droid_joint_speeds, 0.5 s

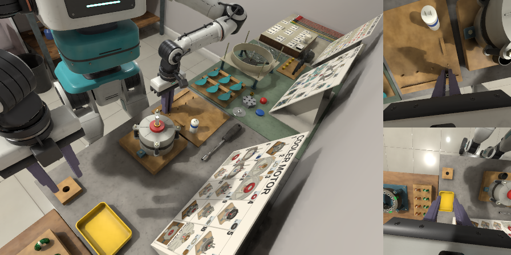R joints 103 47 -96 84 98 -95 30, 521 -287 200, 0 0 -100, -13 99 0, 39. L joints 75 38 -97 125 71 -83 -86, 321 121 14, -1 0 -100, 10 -99 0, 9. Torso joints 366. Base. Camera 815 -254 654, -43 48 -76, 62 77 13

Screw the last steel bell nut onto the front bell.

[0.00, 0.00, 0.00, 0.00, 0.00, 0.00, 0.00, 0.69, 0.11, 0.01, 0.12, 0.08, 0.17, -0.11, 0.10, 1.00, 0.000, 0.000, 0.000, 0.000]
